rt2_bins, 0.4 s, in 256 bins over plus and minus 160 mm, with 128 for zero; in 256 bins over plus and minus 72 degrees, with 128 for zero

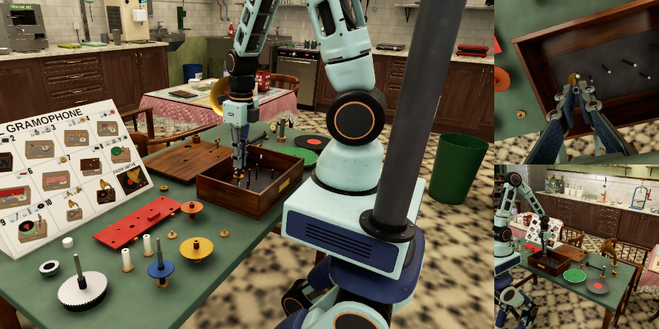R 361 -94 126, 0 0 -100, -1 -100 0, 9. Base. Camera -115 661 530, 46 -78 -42, -85 -52 3

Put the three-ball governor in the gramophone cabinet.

0 128 128 122 128 128 128 254 128 128 128
